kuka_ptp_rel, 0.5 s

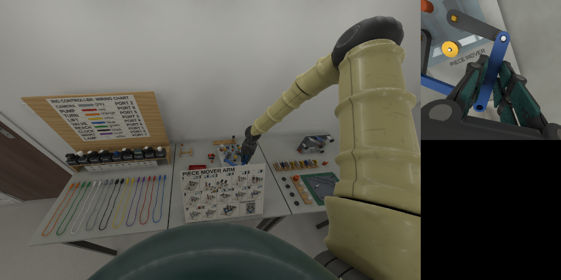R joints 122 23 11 109 -62 -24 80, 673 -289 94, 0 0 -100, -56 -83 0, 20. Torso joints 766. Base. Head -5 45. Camera 131 -8 837, 70 -6 -71, -9 -100 0

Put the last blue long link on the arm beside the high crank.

PTP_REL {A1 -0.68, A2 0.02, A3 0.01, A4 -0.16, A5 -0.08, A6 0.76, A7 -0.02}
GRIP(0.0)
